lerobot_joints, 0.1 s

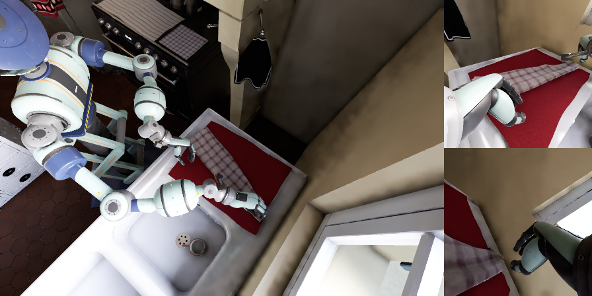R joints 71 48 -63 60 17 -42 37, 789 -529 997, 41 -46 -79, 86 -9 50, 20, tips 15 29 124, 21 65 125, 4 64 125, -13 65 122. L joints 85 -14 -88 77 43 -80 132, 528 -280 970, 12 -57 -82, -91 -39 14, 20, tips 15 -29 125, 21 -64 126, 4 -64 125, -13 -65 122. Torso joints 371. Camera 607 -625 1842, 8 41 -91, 99 -12 4
{"right_j1.pos": 71.2, "right_j2.pos": 47.6, "right_j3.pos": -62.6, "right_j4.pos": 60.5, "right_j5.pos": 17.3, "right_j6.pos": -41.8, "right_j7.pos": 37.5, "right_grip.pos": 21, "right_thumb_x.pos": 14.8, "right_thumb_y.pos": 29.3, "right_thumb_z.pos": 124.1, "right_index_x.pos": 21.0, "right_index_y.pos": 64.8, "right_index_z.pos": 125.5, "right_middle_x.pos": 3.8, "right_middle_y.pos": 64.0, "right_middle_z.pos": 125.5, "right_ring_x.pos": -12.7, "right_ring_y.pos": 64.7, "right_ring_z.pos": 121.7, "left_j1.pos": 85.0, "left_j2.pos": -14.0, "left_j3.pos": -88.1, "left_j4.pos": 77.4, "left_j5.pos": 42.8, "left_j6.pos": -79.8, "left_j7.pos": 131.9, "left_grip.pos": 21, "left_thumb_x.pos": 15.1, "left_thumb_y.pos": -28.9, "left_thumb_z.pos": 124.5, "left_index_x.pos": 21.3, "left_index_y.pos": -64.4, "left_index_z.pos": 125.6, "left_middle_x.pos": 3.9, "left_middle_y.pos": -64.4, "left_middle_z.pos": 125.4, "left_ring_x.pos": -12.6, "left_ring_y.pos": -65.3, "left_ring_z.pos": 122.1, "t1.pos": 371.2}

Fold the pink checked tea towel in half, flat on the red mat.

{"right_j1.pos": 71.2, "right_j2.pos": 47.6, "right_j3.pos": -62.6, "right_j4.pos": 60.5, "right_j5.pos": 17.3, "right_j6.pos": -41.9, "right_j7.pos": 37.4, "right_grip.pos": 21, "right_thumb_x.pos": 14.8, "right_thumb_y.pos": 29.8, "right_thumb_z.pos": 124.9, "right_index_x.pos": 20.9, "right_index_y.pos": 65.2, "right_index_z.pos": 125.5, "right_middle_x.pos": 4.1, "right_middle_y.pos": 63.7, "right_middle_z.pos": 125.6, "right_ring_x.pos": -12.8, "right_ring_y.pos": 64.0, "right_ring_z.pos": 121.6, "left_j1.pos": 84.7, "left_j2.pos": -17.4, "left_j3.pos": -88.9, "left_j4.pos": 73.5, "left_j5.pos": 42.3, "left_j6.pos": -79.0, "left_j7.pos": 129.4, "left_grip.pos": 22, "left_thumb_x.pos": 14.7, "left_thumb_y.pos": -28.3, "left_thumb_z.pos": 124.2, "left_index_x.pos": 21.3, "left_index_y.pos": -64.3, "left_index_z.pos": 125.6, "left_middle_x.pos": 3.9, "left_middle_y.pos": -64.4, "left_middle_z.pos": 125.4, "left_ring_x.pos": -12.7, "left_ring_y.pos": -65.3, "left_ring_z.pos": 121.5, "t1.pos": 371.0}
